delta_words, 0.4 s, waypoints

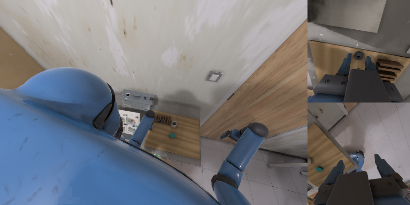R 516 720 181, 0 100 0, 79 0 -62, 94. L -26 889 354, 0 100 0, 23 0 97, 43. Base. Head 38 55. Camera 936, 0 82 57, 100 0 0

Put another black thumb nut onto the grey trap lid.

R right 0 L left 1 down 24 away 1 close 2 B500500500
